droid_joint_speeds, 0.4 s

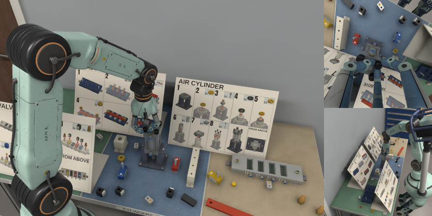R joints 27 6 118 4 50 -112, 342 -174 217, -1 0 -100, 13 99 0, 19, tips 0 -17 146, 15 9 146, -17 8 147. Torso joints 283. Base. Camera -355 -417 979, 72 18 -67, 25 -97 0

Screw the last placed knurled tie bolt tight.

[0.00, 0.00, 0.00, 0.01, -0.01, -1.98, 0.90, 0.000, 0.008, 0.003, -0.009, -0.005, 0.003, 0.013, -0.004, 0.000, 0.000, 0.000, 0.000, 0.000]
